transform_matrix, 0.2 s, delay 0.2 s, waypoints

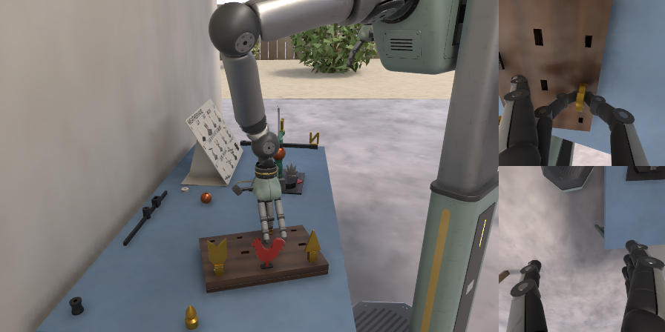R 460 -371 434, 0 0 -100, 76 65 0, 126, tips 0 -75 145, 23 74 147, 0 74 147, -23 74 147. L 244 409 66, -5 3 -100, 87 -49 -6, 4, tips 0 11 145, 23 -88 141, 0 -11 146, -23 -91 139. Base. Camera -440 1050 609, 71 -60 -36, -65 -76 -2
right matrix: -0.645 0.764 -0.001 0.460 0.764 0.645 -0.003 -0.371 -0.001 -0.003 -1.000 0.434; gripper: 0.126; thumb: 0.000 -0.075 0.145; index: 0.023 0.074 0.147; middle: 0.000 0.074 0.147; ring: -0.023 0.074 0.147
left matrix: 0.486 0.872 -0.053 0.244 0.874 -0.485 0.030 0.409 0.001 -0.061 -0.998 0.066; gripper: 0.004; thumb: 0.000 0.011 0.145; index: 0.023 -0.088 0.141; middle: 0.000 -0.011 0.146; ring: -0.023 -0.091 0.139
base: 0.000 0.000 0.000

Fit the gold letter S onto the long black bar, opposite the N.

right matrix: -0.645 0.764 -0.001 0.459 0.764 0.645 -0.002 -0.371 -0.001 -0.002 -1.000 0.434
left gripper: 0.000; thumb: 0.000 -0.005 0.137; index: 0.023 -0.090 0.139; middle: 0.000 0.014 0.133; ring: -0.023 -0.087 0.141
base: 0.000 0.000 -0.001
